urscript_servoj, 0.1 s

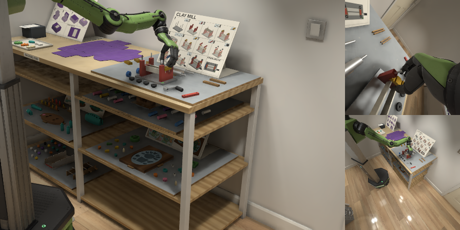R joints 29 47 53 -104 75, 368 -635 104, -30 13 -94, -40 -92 0, 36, tips 15 21 125, 21 72 126, 4 72 125, -13 73 122. Torso joints 818. Base. Camera -1531 -1154 652, 90 23 -38, 26 -97 3
servoj([0.5043, 0.8119, 0.9201, -1.8227, 1.3172])
rq_move(160)
set_thumb([0.015, 0.021, 0.125])
set_index([0.021, 0.072, 0.126])
set_middle([0.004, 0.072, 0.125])
set_ring([-0.013, 0.073, 0.122])
set_torso([0.818])
set_base([0.000, 0.000, 0.0000])

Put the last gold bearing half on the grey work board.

servoj([0.4965, 0.7961, 0.8893, -1.7779, 1.3464])
rq_move(159)
set_index([0.021, 0.073, 0.126])
set_base([0.000, 0.000, 0.0001])
